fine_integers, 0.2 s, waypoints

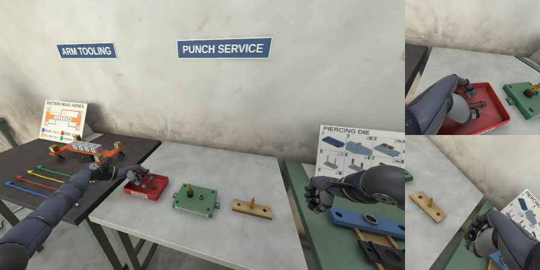R 474 -327 141, 0 0 -100, 100 -4 0, 19, tips 16 31 124, 21 65 125, 4 64 125, -13 60 122, -27 62 109. L 638 294 38, -16 -75 -64, -98 21 0, 30, tips 15 -24 124, 23 -69 125, 6 -69 125, -10 -41 64, -22 -40 57. Base. Camera 142 5 548, 89 5 -46, 6 -100 0
47426,-32725,14075,22594,21811,-18,1892,1576,3052,12401,2143,6508,12501,417,6381,12464,-1277,6014,12167,-2717,6241,10877,63842,29440,3829,14921,-18438,6922,2991,1473,-2440,12436,2328,-6922,12510,602,-6941,12483,-986,-4097,6372,-2189,-4020,5735,0,0,0

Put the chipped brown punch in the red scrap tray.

47422,-32723,14093,22595,21811,-16,383,1738,4568,11967,2084,5545,12211,459,5785,12241,-1278,6008,12169,-2712,6237,10879,63844,29437,3919,14921,-18437,6922,3007,1474,-2453,12437,2325,-6925,12508,599,-6988,12486,-986,-4068,6527,-2146,-3982,5834,1,1,-1
